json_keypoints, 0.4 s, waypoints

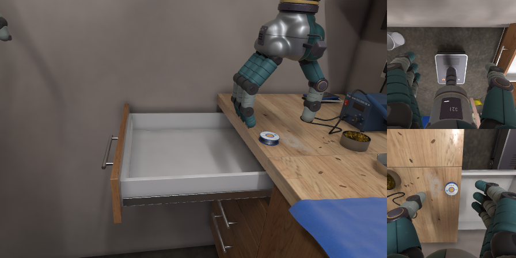R 277 -839 956, -1 1 -100, 0 100 1, 145, tips 0 -93 232, 37 80 234, 0 80 234, -37 80 234. L 552 -4 1092, 0 0 -100, 0 -100 0, 202, tips 0 120 232, 37 -117 234, 0 -117 234, -37 -117 234. Camera -309 -511 1191, 89 -18 -42, -17 -98 6
{"right": {"points": [278.0, -840.1, 1076.1, 277.1, -921.6, 955.3, 277.3, -756.5, 956.8], "thumb": [0.0, -93.5, 232.2], "index": [36.8, 79.9, 234.4], "middle": [0.0, 79.9, 234.4], "ring": [-36.8, 79.9, 234.4]}, "left": {"points": [552.5, -4.5, 1212.0, 552.3, -115.1, 1091.8, 552.5, 106.6, 1092.2], "thumb": [0.0, 119.6, 231.8], "index": [36.8, -116.9, 234.5], "middle": [0.0, -116.9, 234.5], "ring": [-36.8, -116.9, 234.5]}}

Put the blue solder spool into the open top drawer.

{"right": {"points": [277.2, -837.0, 1070.8, 277.0, -902.2, 950.7, 277.1, -771.6, 950.8], "thumb": [0.0, -76.0, 231.7], "index": [36.9, 60.2, 234.4], "middle": [0.0, 60.2, 234.4], "ring": [-36.9, 60.2, 234.4]}, "left": {"points": [552.4, -3.7, 1212.2, 552.2, -114.4, 1092.1, 552.3, 107.3, 1092.3]}}
